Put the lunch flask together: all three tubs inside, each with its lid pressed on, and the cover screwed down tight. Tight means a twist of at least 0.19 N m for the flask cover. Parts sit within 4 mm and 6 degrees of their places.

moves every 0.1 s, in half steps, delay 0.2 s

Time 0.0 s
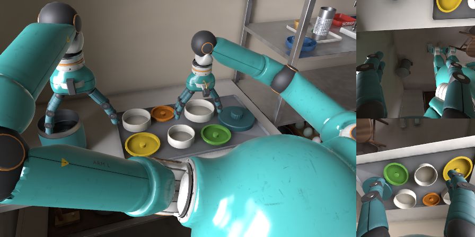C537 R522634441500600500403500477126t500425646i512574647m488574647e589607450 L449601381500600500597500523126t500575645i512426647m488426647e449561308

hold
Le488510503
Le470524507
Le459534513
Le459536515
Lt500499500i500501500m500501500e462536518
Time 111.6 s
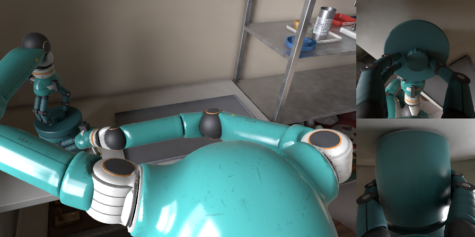C537 R409659433415535540458500409126t500419642i512573647m488574646e533631421 L406636435500600501521499598058t500538645i512463647m488463647e398596362

L500500500499392498500
L500500500499392498500
L500500500500392500500
L500502500500392500500
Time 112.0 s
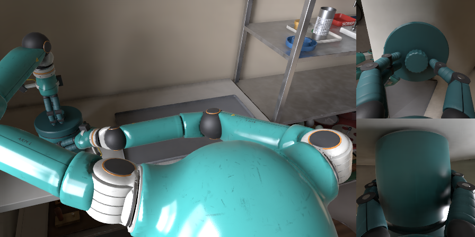C537 R409659433415535540458500409126t500419642i512573647m488574646e533631421 L406636435500600501443500582058t500538645i512463647m488463647e398596363

L500502500500392500500e502490499
L500500500499392498500
L498498501501394497500
L498500501502394499500
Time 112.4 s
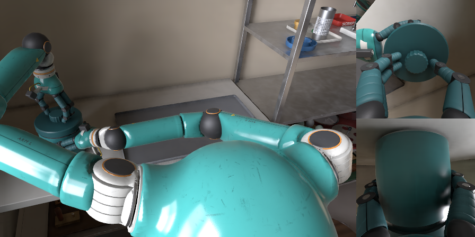C537 R409659433415535540458500409126t500419642i512573647m488574646e533631421 L406636435500600500401500514058t500538645i512463647m488463647e398595362

L500502500500392500500
L500500500499396498500
L500500500499422498500
L500500500500452500500
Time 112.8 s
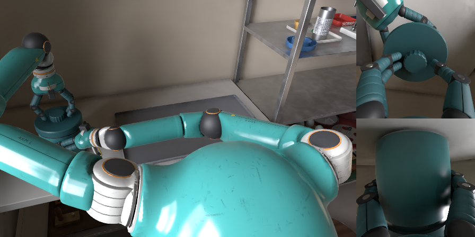C537 R409659433415535540458500409126t500419642i512573647m488574646e533631421 L406636435500600501422500438058t500538645i512463647m488463647e398595362

L500500500500478500500
hold
L498500501500498500500
hold
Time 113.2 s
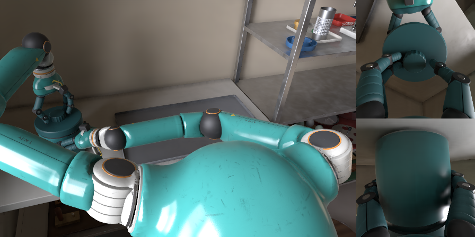C537 R409659433415535540458500409126t500419642i512573647m488574646e533631421 L406636435500600501445501416058t500538645i512463647m488463647e398594362

hold
L499502503t500496500i500504500m500504500
L498502505498502501500t500495500i500505500m500505500
Li500505500m500505500
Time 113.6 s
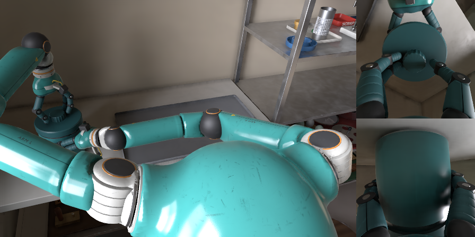C537 R409659433415535540458500409126t500419642i512573647m488574646e533631421 L406636435500600501446501416057t500537645i512464647m488463647e398595362

Lt500496500i500505500m500505500
Lt500496500i500505500m500505500
Lt500496500i500505500m500505500
Lt500496500i500505500m500505500
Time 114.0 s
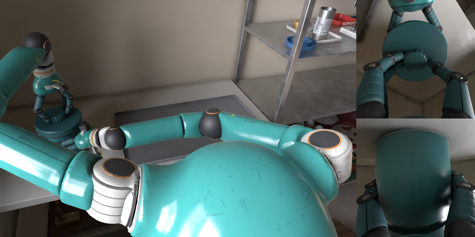C537 R409659433415535540458500409126t500419642i512573647m488574646e533631421 L406637436500600500445500417046t500532645i512470647m488469647e399595363

Lt500496500i500501500m500505500
Lt500495499i500505499m500504499
Lt500483495i500514496m500513496
Lt500472489i500523492m500522492
Lt500469487i500525491m500524491
Lt500469487i500526492m500525492
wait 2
L500500500500504500500i500525491
L500502500500510500500
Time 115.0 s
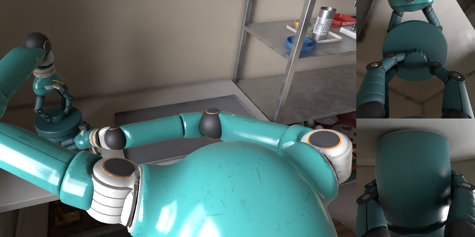C537 R409659433415535540458500409126t500419642i512573647m488574646e533631421 L406637436500600500445500416037t500527645i512473646m488474646e399595363

L500504500500520500500
L500506500500526500500
L500508500497528499500
L498506501497530499500
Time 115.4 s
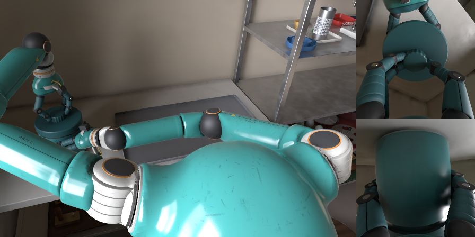C537 R409659433415535540458500409126t500419642i512573647m488574646e533631421 L406637436500600501435500424037t500527645i512473646m488474646e398595363

L500506500500530500500
L500506500500530500500
L498506501498530501500
L498506501498530501500
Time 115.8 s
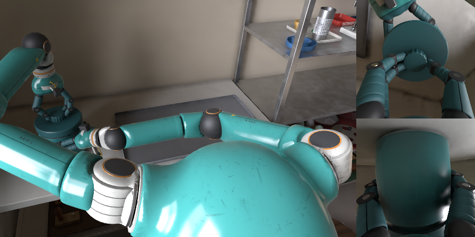C537 R409659433415535540458500409126t500419642i512573647m488574646e533631421 L406637436500600500419500441037t500527645i512473646m488474646e398595363

L498506501500530500500
L498506501500530500500
L498506501500530500500
L498506501498532501500
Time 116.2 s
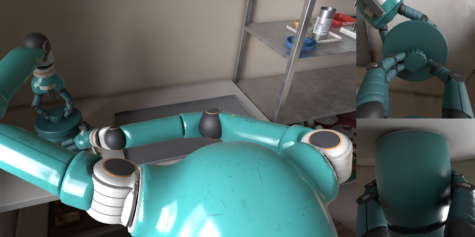C537 R409659433415535540458500409126t500419642i512573647m488574646e533631421 L406637436500600500408500460037t500527645i512473646m488474646e398596363

L498504501498530501500
L498504501500530500500
L498506501500530500500
L498506501498530501500
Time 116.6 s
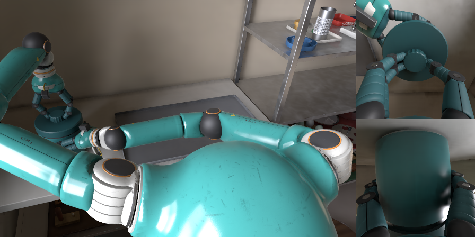C537 R409659433415535540458500409126t500419642i512573647m488574646e533631421 L406637436500600500402500482037t500527645i512473646m488474646e398596364

L498506501498530501500
L498506501500530500500
L498506501500530500500
L498506501500530500500
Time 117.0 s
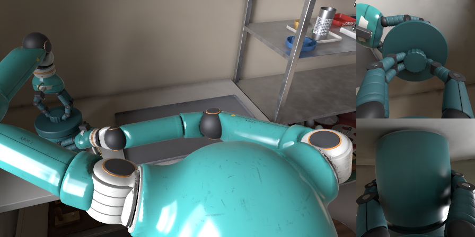C537 R409659433415535540458500409126t500419642i512573647m488574646e533631421 L406637436500600500400500505037t500527645i512473646m488474646e398596364

L498506501500530500500
L498504501498530501500
L498506501498530501500
L498506501500530500500
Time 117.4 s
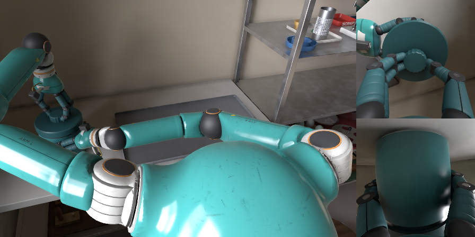C537 R409659433415535540458500409126t500419642i512573647m488574646e533631421 L406637436500600500404500527037t500527645i512473646m488474646e398597364

L498504501500530500500
L498504501500530500500
L498506501500530500500
L498506501500530500500
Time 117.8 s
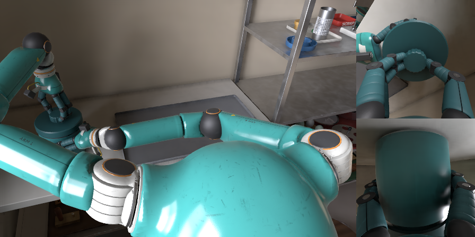C537 R409659433415535540458500409126t500419642i512573647m488574646e533631421 L406637436500600500412500548037t500527645i512473646m488474646e398597364

L498506501500530500500
L498506501500530500500
L498506501501530502500
L498506501499530503500
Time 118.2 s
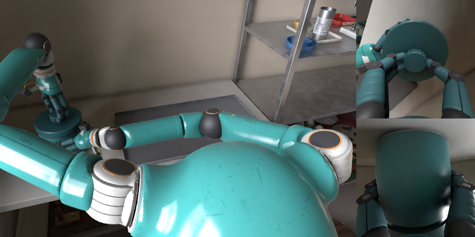C537 R409659433415535540458500409126t500419642i512573647m488574646e533631421 L406637436501600500425500567037t500527645i512473646m488474646e398597364

L499504503498530501500
L499506503500530500500
L498506501500530500500
L498506501500530500500
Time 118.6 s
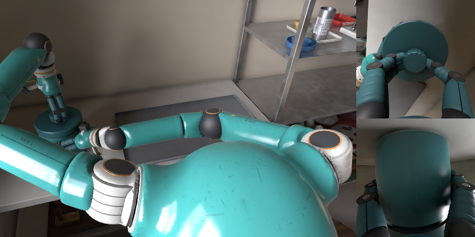C537 R409659433415535540458500409126t500419642i512572647m488574646e533631421 L406637436500600500442500582037t500527644i512473646m488473646e398598365

L499504503500530500500
L498506501500530500500
L498506501500530500500
L499504503500530500500
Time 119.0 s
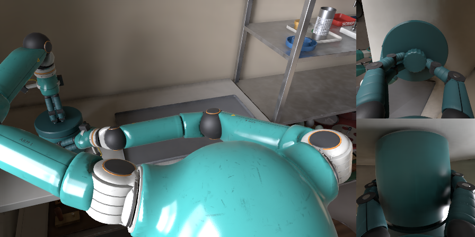C537 R409659433415535540458500409126t500419642i512572647m488574646e533631421 L406637436500600500462500593037t500527644i512473646m488473646e398598365

L499506503501530502500
L499506503501530502500
L499504503500530500500
L499506503500530500500
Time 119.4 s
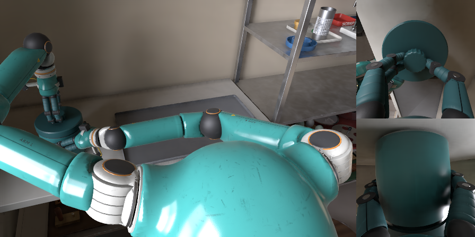C537 R409659433415535540458500409126t500419642i512572647m488574646e533631421 L406637436500600500484500599037t500527644i512473646m488473646e398598365

L499506503500532500500
L499506503500532500500
L499506503500530500500
L499506503500530500500
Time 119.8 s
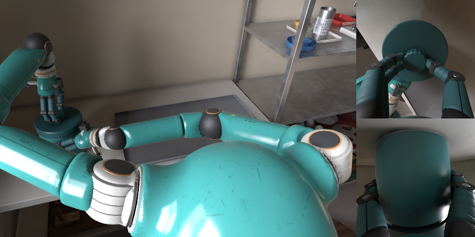C537 R409659433415535540458500409126t500419642i512572647m488574646e533631421 L406637436500600500507500600037t500527644i512473646m488473646e398598365

L499506503500530500500
L499504503500530500500
L499506503500530500500
L499506503502530499500
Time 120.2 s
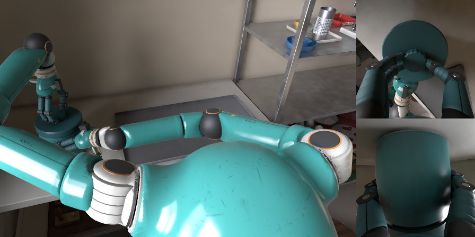C537 R409659433415535540458500409126t500419642i512572647m488574646e533631421 L406637436500600499529501596037t500527644i512473646m488473646e398599365

L499504503502530499500
L499506503500530500500
L499506503500530500500
L501504502500530500500
